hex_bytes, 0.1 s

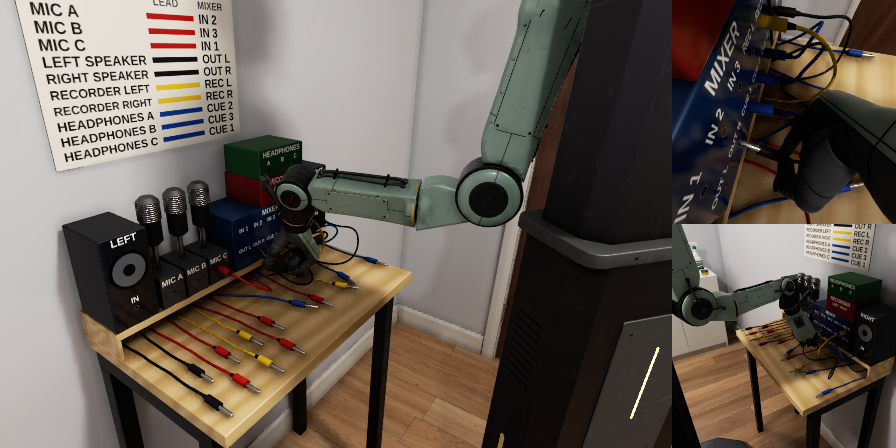R -133 492 872, -58 82 -1, 63 45 64, 0, tips 20 46 129, 25 65 131, 8 53 81, -14 50 71. Base. Camera 539, 1 39 92, 100 -2 0

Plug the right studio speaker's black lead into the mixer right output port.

8037FC7BE7CC7BF7D0FFF8038247F48007F57F4800800800800800800800800800
